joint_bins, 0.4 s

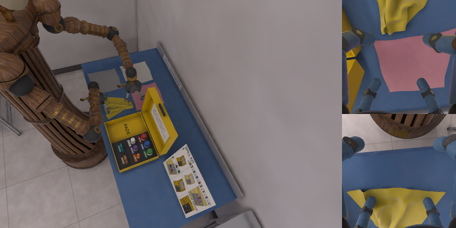R joints 23 52 -123 118 43 -85 41, 292 49 846, -4 -1 -100, 38 92 -3, 164, tips 0 -90 179, 90 0 179, 0 93 178, -89 0 179. L joints 50 58 -102 111 53 -91 37, 580 148 949, 4 1 -100, -89 46 -3, 119, tips 0 69 179, 69 0 178, 0 -70 178, -70 0 178. Torso joints 514. Base. Camera 793 -830 2392, 6 50 -86, 99 7 11

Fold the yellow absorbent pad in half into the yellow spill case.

127 132 130 130 132 128 128 183 128 137 128 119 128 128 128 118 128 136 128 128 128 128 128 128 128 128 128 156 128 128 128 128 128 128 128 128 128 128 128 128 127 128 128 128
